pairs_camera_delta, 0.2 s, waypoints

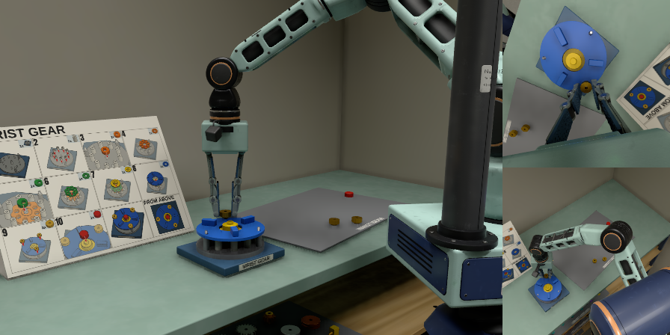R -55 83 1100, 0 98 19, -100 0 -3, 24. Base. Camera 386, 0 -98 -19

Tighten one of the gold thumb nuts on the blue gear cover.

position x=+1 y=+0 z=+1 rotation rx=+0.3 ry=+17.3 rz=+2.9 grip=-5 | base forward=+0 left=+0 turn_left=+0.0
